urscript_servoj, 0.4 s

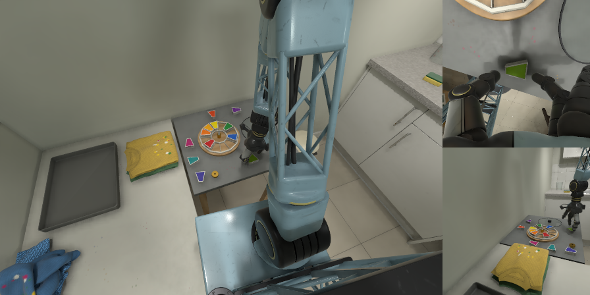R joints -5 23 -18 144 28 16 26, 436 -75 55, 0 0 -100, 43 -90 0, 65, tips 0 -45 176, 30 125 157, 0 43 178, -30 125 157. Torso joints 505. Camera 10 187 824, 55 -13 -83, -23 -97 0
servoj([-0.0907, 0.4099, -0.3165, 2.5085, 0.4933, 0.2712, 0.4456])
rq_move(146)
set_thumb([0.000, -0.045, 0.176])
set_index([0.030, 0.125, 0.157])
set_middle([0.000, 0.043, 0.178])
set_ring([-0.030, 0.125, 0.157])
set_torso([0.505])

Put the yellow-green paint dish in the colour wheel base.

servoj([-0.0705, 0.4274, -0.2928, 2.5060, 0.5092, 0.2539, 0.4312])
rq_move(144)
set_thumb([0.000, -0.046, 0.176])
set_middle([0.000, 0.044, 0.178])
